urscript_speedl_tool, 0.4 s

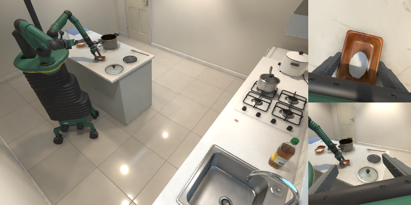R -643 637 1443, 22 32 92, 97 -19 -17, 110. L -699 1131 2080, 38 93 -4, -9 0 -100, 88. Base. Camera 2054, 0 68 74, 100 0 0

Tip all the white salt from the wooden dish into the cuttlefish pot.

speedl(in_tool([0.000, 0.000, 0.001, 0.00, 0.00, 0.00]), a=5) # right
rq_move(0) # right
speedl(in_tool([0.038, -0.001, -0.090, 0.00, 0.00, 0.00]), a=5) # left
rq_move(81) # left
set_base([0.000, 0.000, 0.000])
